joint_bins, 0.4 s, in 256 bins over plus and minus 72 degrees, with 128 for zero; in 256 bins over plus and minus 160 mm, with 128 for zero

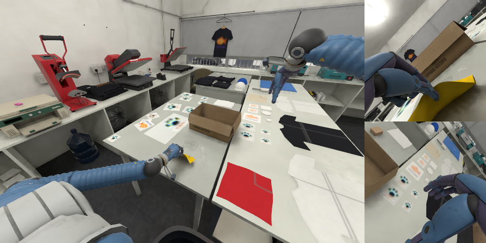R joints 103 32 -81 96 -111 88 -117, 781 -62 429, 0 -1 -100, 100 0 0, 116, tips 15 -27 139, 23 111 142, 6 111 142, -11 112 137. L joints -12 61 -18 139 -23 -46 75, 536 313 61, 66 -7 -75, -74 8 -67, 0, tips 17 -35 144, 15 -49 143, 6 -35 73, -9 -36 58. Torso joints 420. Camera 78 47 648, 73 41 -54, 49 -87 -1

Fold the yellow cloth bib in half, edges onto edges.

128 128 128 128 128 128 128 255 128 128 128 128 128 128 128 128 128 128 128 128 133 130 126 128 138 125 124 0 128 128 128 128 128 128 128 128 127 128 128 128 128
